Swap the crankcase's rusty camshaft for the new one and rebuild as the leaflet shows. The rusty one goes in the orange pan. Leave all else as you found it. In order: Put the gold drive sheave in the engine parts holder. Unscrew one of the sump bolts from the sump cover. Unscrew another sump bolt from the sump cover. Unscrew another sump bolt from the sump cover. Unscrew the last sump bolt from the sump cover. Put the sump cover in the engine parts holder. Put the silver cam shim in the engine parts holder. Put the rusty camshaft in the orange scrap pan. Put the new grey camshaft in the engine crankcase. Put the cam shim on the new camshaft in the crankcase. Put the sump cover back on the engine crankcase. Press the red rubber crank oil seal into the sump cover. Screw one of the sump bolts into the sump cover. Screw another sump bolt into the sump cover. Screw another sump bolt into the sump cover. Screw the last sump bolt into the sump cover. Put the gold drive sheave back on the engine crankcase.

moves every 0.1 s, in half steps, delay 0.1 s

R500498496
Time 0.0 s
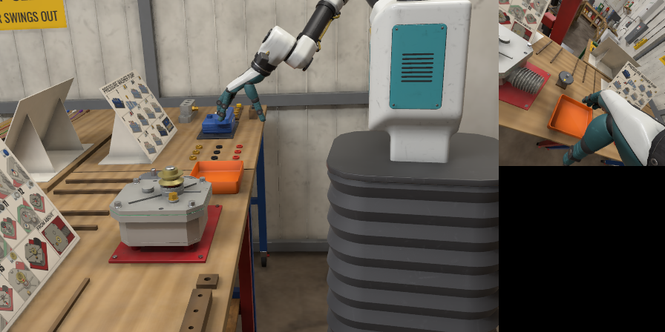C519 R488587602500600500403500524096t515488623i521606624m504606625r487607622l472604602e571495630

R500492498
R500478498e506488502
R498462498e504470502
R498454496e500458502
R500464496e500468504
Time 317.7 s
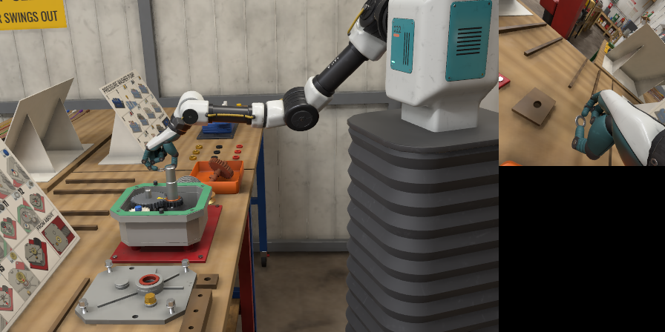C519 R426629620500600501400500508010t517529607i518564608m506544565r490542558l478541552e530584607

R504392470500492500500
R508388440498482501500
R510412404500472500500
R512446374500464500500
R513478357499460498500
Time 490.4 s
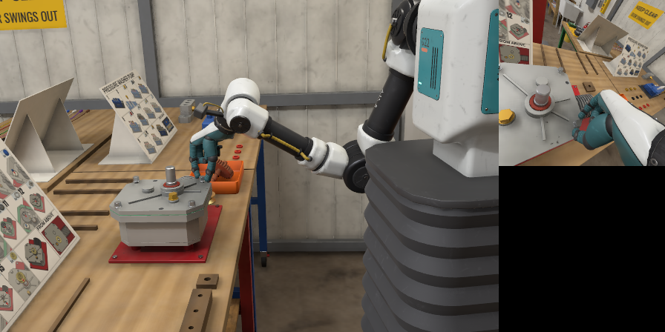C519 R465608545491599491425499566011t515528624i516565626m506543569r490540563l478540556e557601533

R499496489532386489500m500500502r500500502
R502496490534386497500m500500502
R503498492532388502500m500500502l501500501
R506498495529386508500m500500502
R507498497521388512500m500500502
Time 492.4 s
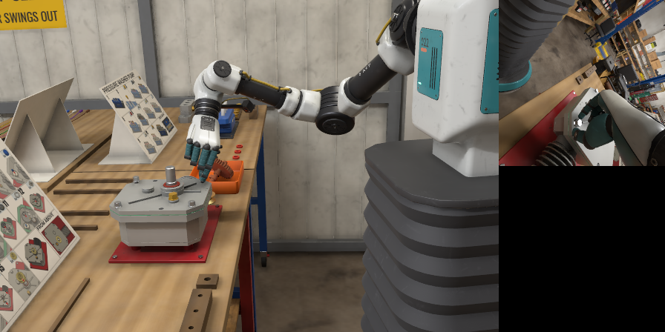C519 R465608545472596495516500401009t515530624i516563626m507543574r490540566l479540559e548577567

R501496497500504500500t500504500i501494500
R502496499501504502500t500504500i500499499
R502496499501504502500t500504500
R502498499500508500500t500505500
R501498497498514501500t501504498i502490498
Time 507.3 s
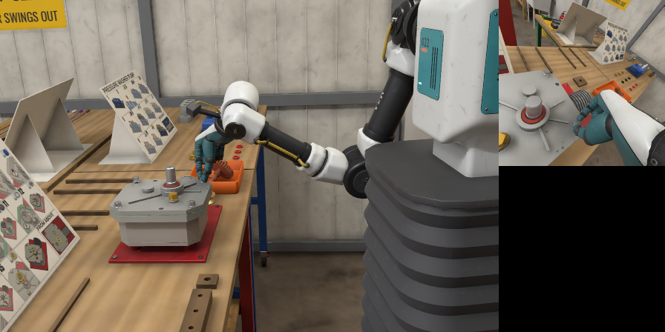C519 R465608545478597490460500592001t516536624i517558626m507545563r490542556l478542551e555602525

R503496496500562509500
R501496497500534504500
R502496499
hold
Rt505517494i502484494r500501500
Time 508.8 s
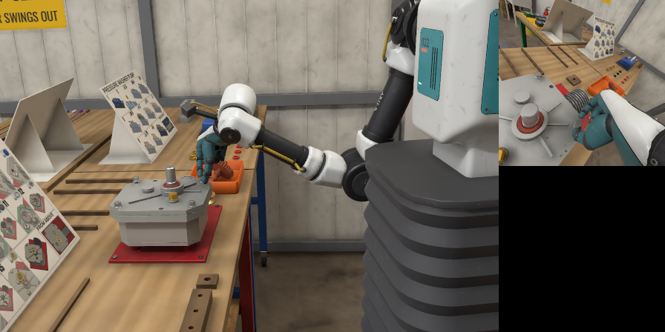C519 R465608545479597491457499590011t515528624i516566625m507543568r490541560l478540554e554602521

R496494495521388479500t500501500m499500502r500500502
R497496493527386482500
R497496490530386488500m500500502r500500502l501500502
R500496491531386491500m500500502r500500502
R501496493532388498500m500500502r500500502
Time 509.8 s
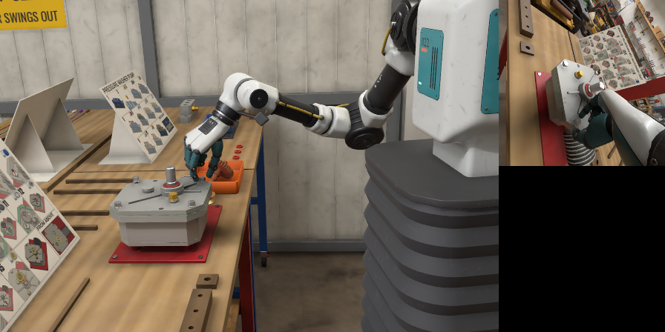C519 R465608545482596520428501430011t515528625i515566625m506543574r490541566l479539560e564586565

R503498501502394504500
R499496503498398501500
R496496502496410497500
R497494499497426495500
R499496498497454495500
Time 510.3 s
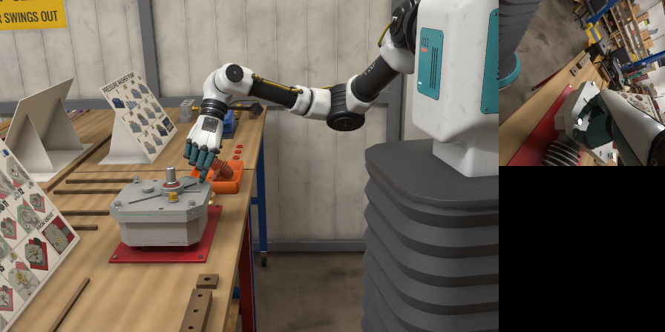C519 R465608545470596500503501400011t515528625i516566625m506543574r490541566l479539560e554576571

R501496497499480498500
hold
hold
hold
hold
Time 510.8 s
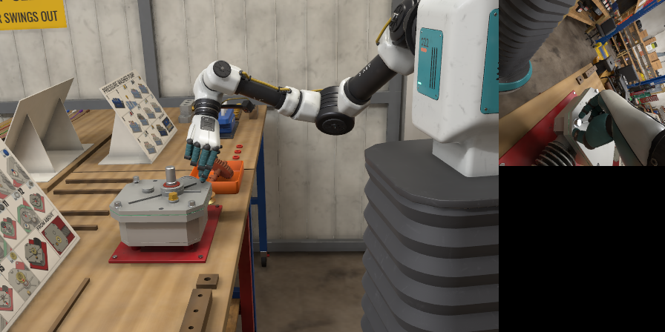C519 R465608545472596495517500401011t515528625i516566625m506543574r490541566l479539560e548577567

R501498497502502499500t500505500i500497501
R501498497502504499500
R501498497500504500500t500505500i500495500
R502496499500504500500t500505500i500493500
R502496499t500505500i500494500
R502496499500504500500t500505500i500499500
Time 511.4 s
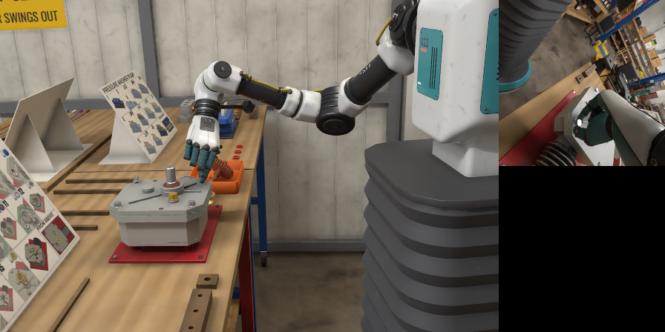C519 R465608545472596496514500401002t515535625i515561626m506543574r490541566l479539560e548577567

R502498499501508502500t500504499i501493498
R502498499499516503500t501510496i502486495m500500498r500500498l500500498
R503498496500538504500t502515494i504480493m500500497r500500497
R503498496502562504500t502516493i504480492m500500497r500500497l500500497
R502498495501584502500t502516494m500500497r500500497
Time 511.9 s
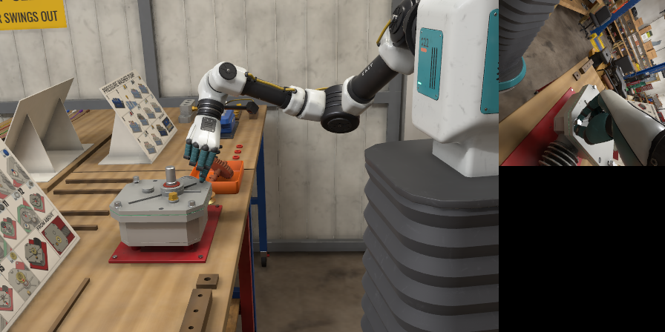C519 R465608545471596500502500400000t515537624i516560626m506544572r490541564l479539558e552577570

R501498493500596500500m500500497r500500497l501501498
R499496494496606495500m500500497r500500497l501501498
R496496495492614493500t505512496m500500497r500500497l500500498
R495496498486616489500m500500497l500500498
R494496501480620487500t507513495m500500497r500501497l500500498
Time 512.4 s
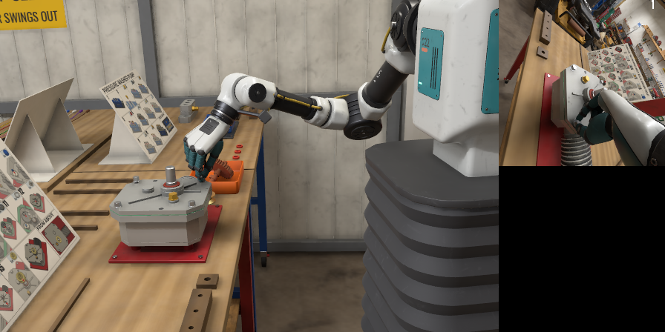C519 R465608545482597518430500429000t512539623i519557625m506544568r490541559l479540555e564584567

R495496503473620491500
R497498504470622497500i500483493m500501497l500501498
R503498505467622505500
R504498505465622510500t506516494r499501499
R506498504470620517500
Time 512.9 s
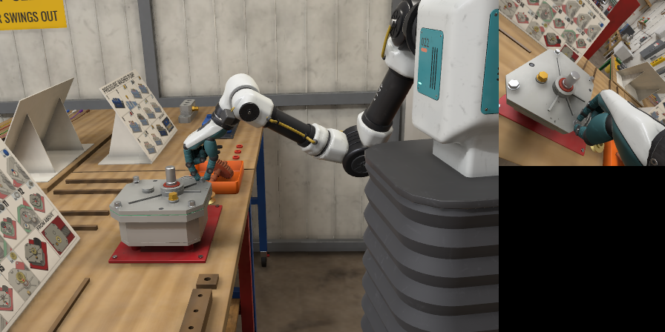C519 R465608545500600501403500523000t515536624i516558626m506545563r490541556l479541552e559598544

R507498501475622521500
R506498499483618524500
R505498496490610520500t501517494i503483494r500501500l500501499
R504498494496590515500
R502496495500566509500
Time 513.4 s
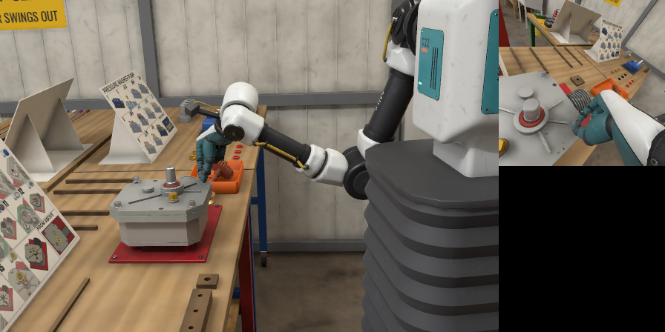C519 R465608545477597491466500594001t518536624i516558625m506545563r490542556l478541551e554602521

R501496497501538506500
R500496500501518502500
hold
hold
Rt502517494i503484494
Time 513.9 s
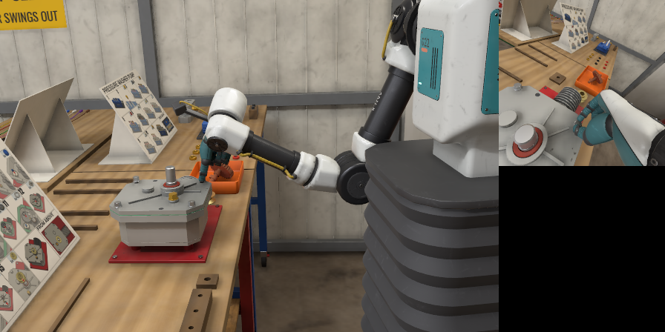C519 R465608545471596500498500600001t516535624i516558626m506545563r490543556l478542551e550601513

Rt501508498i501492498
Rt500499500i499500500
R500496500500492500500t500498500i499502500
R500498500499478498500t500496500i499504500
R500498500501452493500t500494499i499507499m500499503r500499502l500499502
R500496500504426489500m500500504r500497504l500499503
R498494501508404485500t499498500i500503500m500497506r500498506l501498506
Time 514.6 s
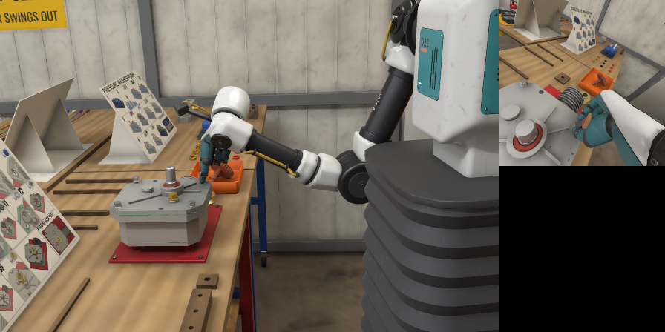C519 R465608545473596495483500599008t516530624i515562626m506544563r490543556l478542551e552602516

R497494499513392480500m500499507r500499504l500499504
R496496497518388478500m500501504l500500503
R496496495524386480500m500501504r500500502l500500502
R497496493531386485500
R500496491533386491500m500500502r500500502
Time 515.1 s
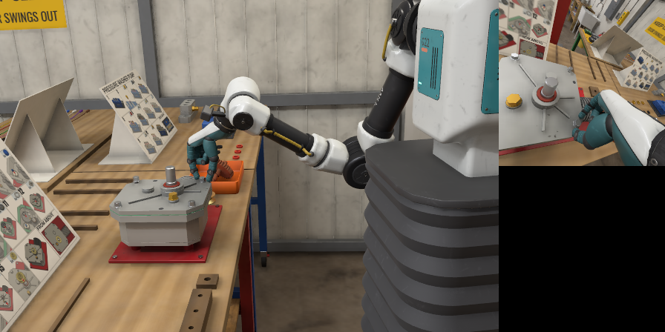C519 R465608545496600494414500550011t515528624i515566626m507544572r490540562l478540557e557600537

R502496490534386497500m500500502r500500502l501500501
R503496492530386503500r500500502
R505498496526386507500
R507498497520388510500r500500501l500499501
R506498499514390511500
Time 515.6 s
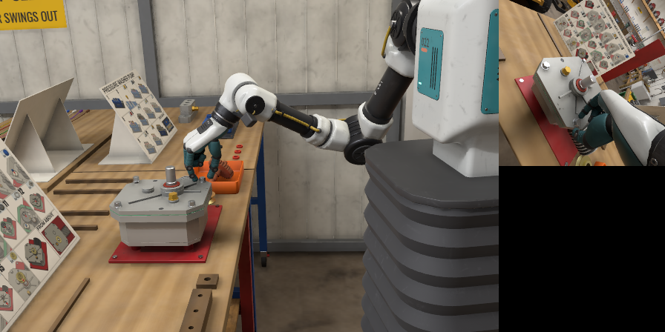C519 R465608545492598519409501458011t515528624i515566626m507543575r490540565l479540559e562591557

R506498499508390512500
R507500497501394506500
R505498497499396503500
R500494500499406498500
R498494501497420495500
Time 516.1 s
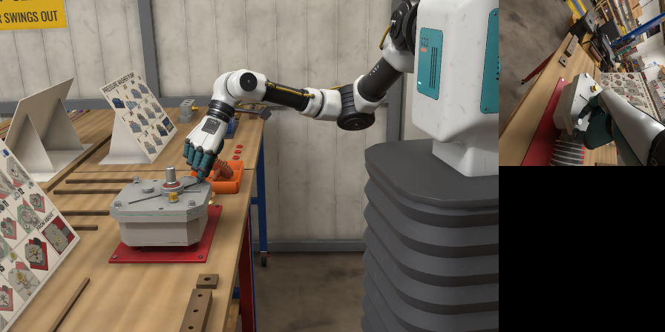C519 R465608545471595508477501403011t515528624i515565626m507543575r490540566l478539560e559576573

R498496501497446495500
R499498498498472496500
R502498499
hold
hold
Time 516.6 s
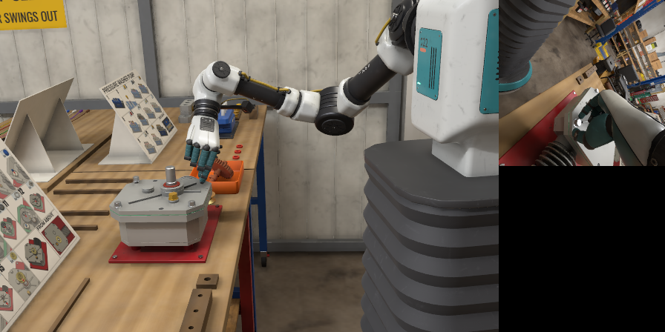C519 R465608545472596495517500402011t515528624i515565626m507543575r490540566l478539560e548577567

hold
R501496497500502500500t500502500i500496500
R501498497500504500500t500505500i501494500
Ri501493500
R501498497500504500500t500505500i501493500
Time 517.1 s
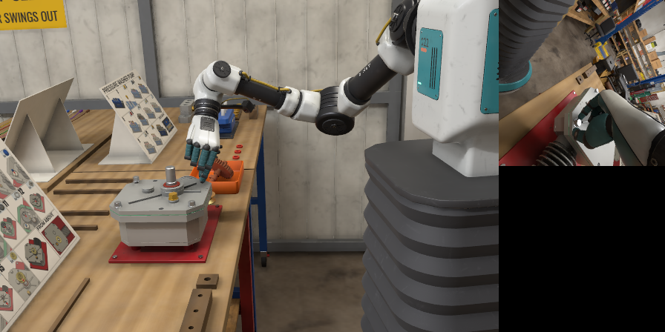C519 R465608545472596496516500401006t515531624i516561626m507543575r490540566l478539560e548577567

R502496499501504502500t500504500i500499499
R502496499501506502500t500504500
R502498499501508502500t500503499i501491498m500500499
R501498497500514500500t501508497i502483496m500500497r500500498l501500498
R503498496501536502500t501514495i503478493r500500497
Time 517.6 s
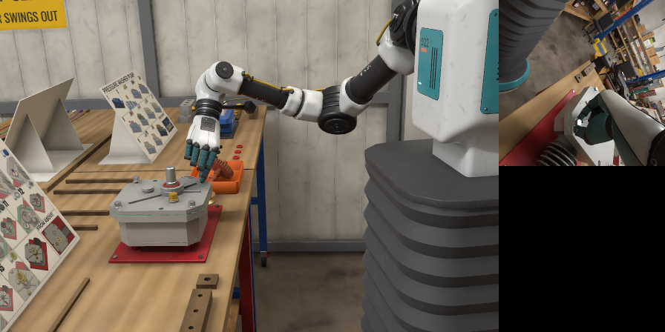C519 R465608545472596497512500401001t515535625i516561626m507543575r490540566l478539560e549577568

R501498497502562504500t502516494i504479492m500500497r500500497l501500497
R501498497502586504500m500500497r500500497
R500498496500598500500m500500497r500500497l501500497
R500498496496606495500i501482492m500500497r500500497
R496500497491612491500m500500497r500500497l500500498
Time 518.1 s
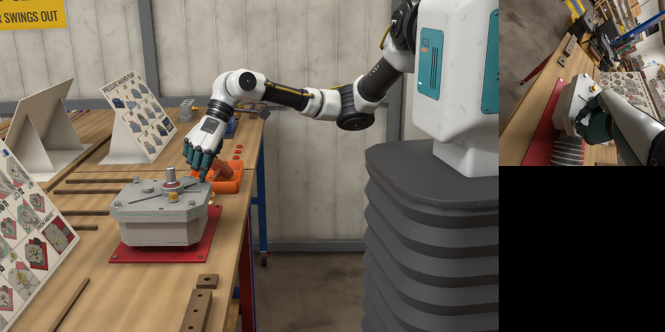C519 R465608545473596513460501409000t514543621i520555626m507543569r490540562l479539556e561578573

R495498498486616489500m500500497r500501497l500500498
R497500499480620487500i492488495m500500497l500501498
R498498501473622491500t506507498i492491496m500500497r500501498
R498498505469622495500i494488494m500501498r500501498l500501499
R500500513466624503500i500482492l500501499
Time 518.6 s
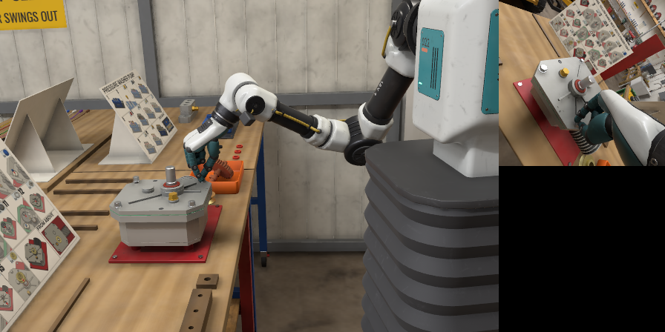C519 R465607543498600510400499490000t508543621i518555626m507543564r490541557l479540552e559596548

R504502513467624509500
R511506508469622515500t504511496m500501499r499501499l500501499
R511506499474622519500t505511496i495490495
R508506494482620522500i494492496r500501499
R506508495489612519500i496489495
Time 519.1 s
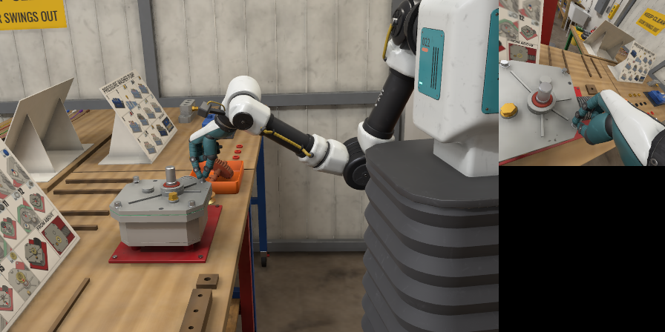C519 R465607545484598489440499580000t510542622i520551625m507545563r490542556l478541551e555602526

R508510494495592513500i502485493
R506510495497568508500
R502508495499542503500
hold
hold
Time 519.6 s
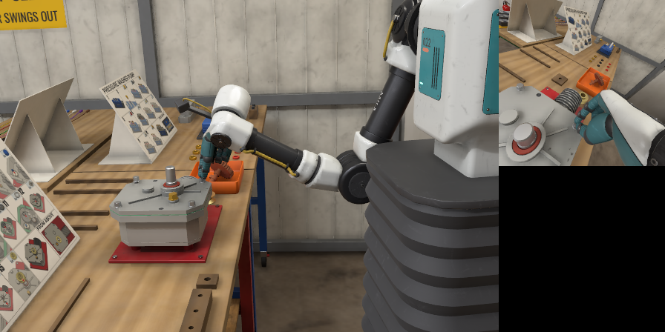C519 R466607545470595500497499600000t513542622i521550625m507545563r490543556l478541551e550601514

hold
R498508496500500500500t503508497i498489494m500500501r500500501l500500501
Rt503499500i497498498m500499505r500499502l501499503
R498510496499492498500t503489502i496510500m500497508r500498505l501498507
R499510498500478496500t503487503i497514501m500499508r500498508l500499505
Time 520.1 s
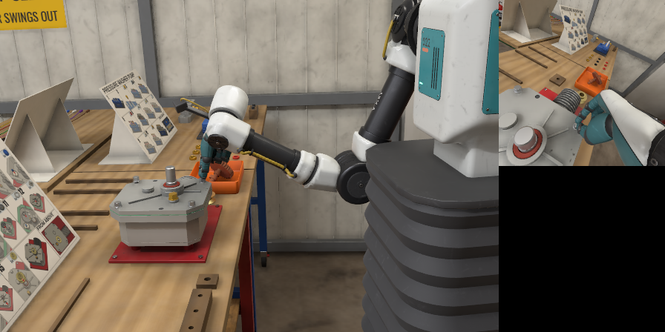C519 R465607545470595500497499600000t512541622i518552624m507544566r490542557l479541553e550601514

R497508499502452490500t503485503i497515501m499500506l500499503
R497508499503426488500t501484503i498508501r500500504l500500502
R495506498506404481500t500485502i499502500m500500502r500500502
R496496500512392479500t500497500i500499500m500500501l500500502
R496494497520386477500t499503500
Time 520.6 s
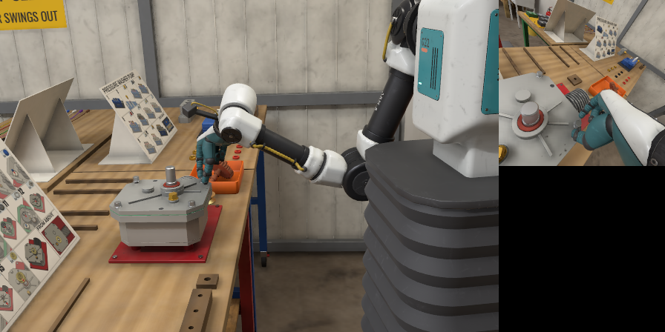C519 R465608545480598490455500589015t516525625i515567626m506543574r490540565l479540558e555602524

R497494495524384482500
R497496490529384486500
R499496489533386491500
R502498490534384497500
R503496492532386502500
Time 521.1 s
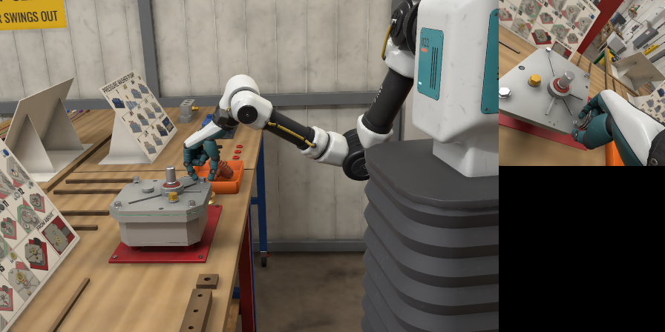C519 R465608545501600504401500515012t515528625i515565625m506543574r490540566l478539559e559598544

R505496496526386507500
R507498497521386512500
R508498498515388513500
R506498499508390512500
R506498495503392505500
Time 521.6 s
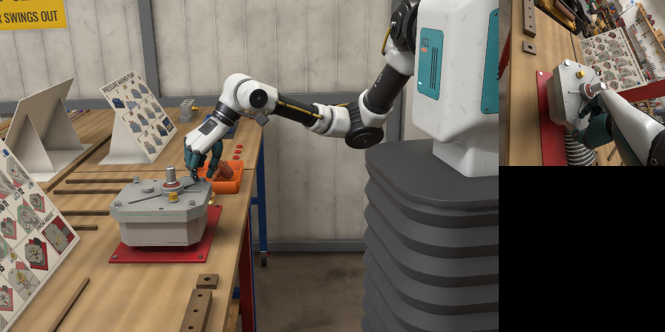C519 R465608546481596520430501428012t515528625i515566625m506543574r490540566l478539559e564584567

R502496499499394503500
R500496500497404499500
R498496501497418495500
R497496499497444495500
hold
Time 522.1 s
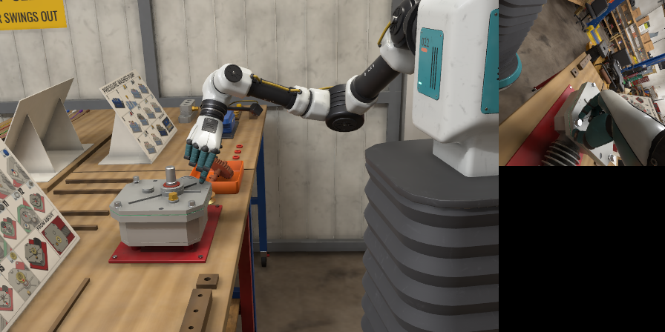C519 R465608545471596498510501401011t515528625i515565625m506543574r490540566l478539559e549577568

hold
hold
hold
R504496498
hold
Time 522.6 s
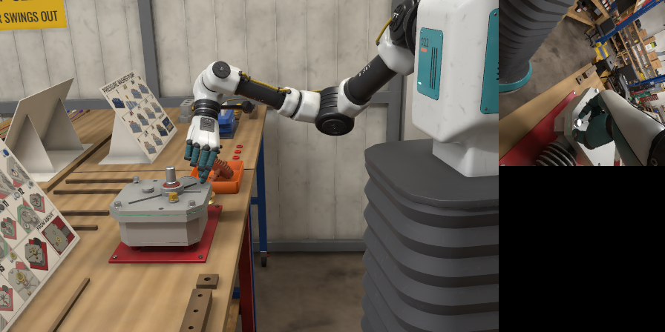C519 R465608545472596495516500401011t515528625i515565625m506543574r490540566l478539559e548577567

hold
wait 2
Rt500502500i500499500
Rt500506500i500496500
R501498497503502501500
Rt500506500i500495500
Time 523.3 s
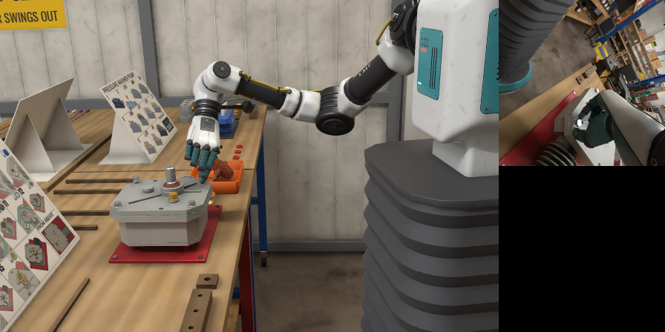C519 R465608545472596496516500401005t515532625i516562625m506543574r490540566l478539559e548577567

R501496497500504500500t500506500i500495500
R502496499500504500500t500506500i501495500
R502496499500504500500t500504499i501496499
R502498499501506502500t501510496i502490496m500500498r500500498l501500498
R501498497499514503500t502516493i503483493m500500497r500500497
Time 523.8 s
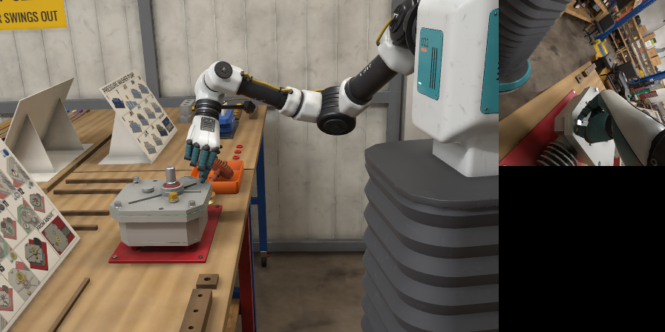C519 R465608545472596497513500401001t515536625i516560626m506543574r490540566l478539559e549577568

R501498497500534504500t502517493i503482493m500500497l501500497
R503496496502558504500m500500497r500500497
R504496494501580502500t501513495m500500497r500500497l500500498
R501496493500594500500m500500497r500500497l500500498
R499496494496604497500t503512496m500500497r500500497l500500498
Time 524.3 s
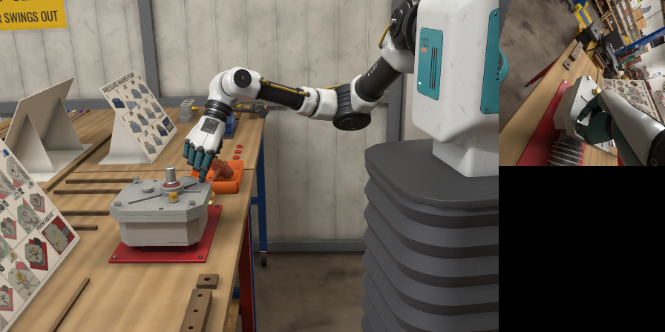C519 R465608545472596510471501404000t514540623i517557625m506544569r490540561l479539555e558577573

R497496495495610494500
R496496495489608492500i501485494m500500497r500501497l500501498
R495496498484600490500t505514495m500500497l500501498
R496496500485582492500
R496496502488558494500t507516494m500501498r499501499l500501499
